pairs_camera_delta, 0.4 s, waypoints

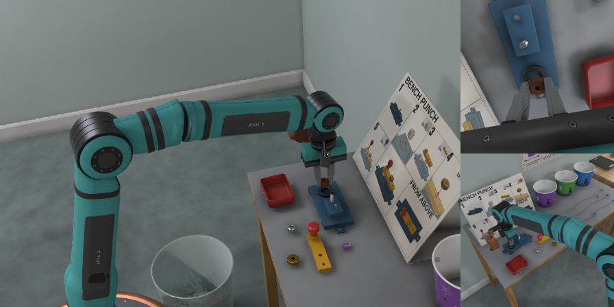R 252 70 1733, 11 77 62, -98 19 -7, 23. Camera 1228, -11 -77 -63

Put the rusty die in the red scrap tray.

position x=-80 y=-21 z=-1 grip=-23
